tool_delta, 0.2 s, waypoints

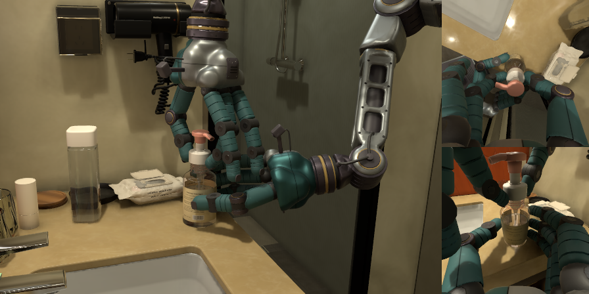R -28 360 944, -98 18 -3, -3 0 100, 65, tips 0 -48 231, 37 44 234, 0 45 234, -37 45 234. L -38 270 944, -5 100 -4, -74 -1 67, 40, tips 0 36 232, 37 -124 232, 0 -32 235, -37 -124 232. Camera 424, 0 26 97, 100 -2 0

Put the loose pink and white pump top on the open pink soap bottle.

R500499501501501499486t500521495i500490498m500489498r500487497 L499500510500500500484t500491497i500500500m500515496r500500500
